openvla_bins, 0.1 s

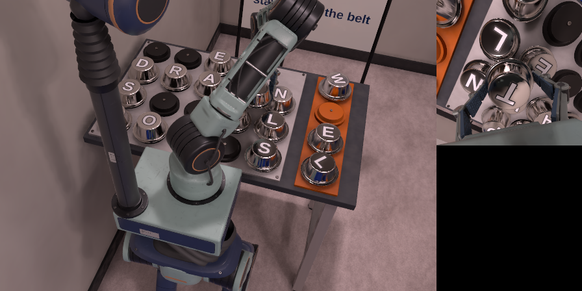R 126 -168 1501, -1 64 77, -86 39 -33, 116. Base. Camera 1127, 3 -64 -77

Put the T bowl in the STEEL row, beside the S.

105 126 129 128 129 130 201 128 128 128
